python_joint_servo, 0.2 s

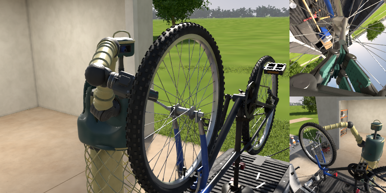R joints 152 16 -50 70 86 -74 -43, 816 -693 759, 88 36 -31, 0 66 76, 0. Torso joints 755. Camera 1442 -1568 1037, -59 77 -25, 80 60 -2
arm.servo_j([2.648, 0.288, -0.878, 1.226, 1.498, -1.284, -0.751])
arm.gripper.move(0.000)
torso.move(0.755)

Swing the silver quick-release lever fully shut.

arm.servo_j([2.660, 0.279, -0.881, 1.251, 1.500, -1.273, -0.767])
